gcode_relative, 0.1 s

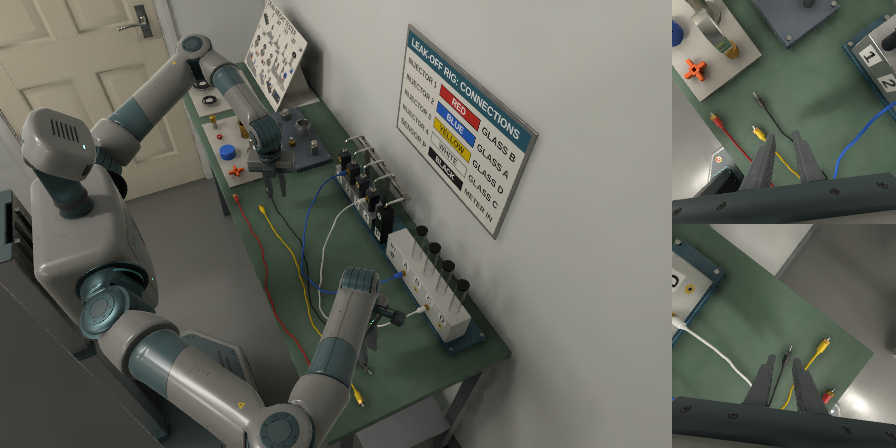R 547 -409 77, 6 -11 -99, -88 -48 0, 29. L 529 172 97, 6 11 -99, 88 -47 0, 29. Base. Camera 276 -831 1129, 27 59 -76, 91 -42 -1

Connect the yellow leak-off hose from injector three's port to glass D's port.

T1 G91 G1 X-8.9 Y-9.7 Z-3.6 A-0.4 B0.0 C-4.0 S29.0
T2 G91 G1 X-8.3 Y1.6 Z-6.8 A0.5 B0.0 C3.9 S29.0
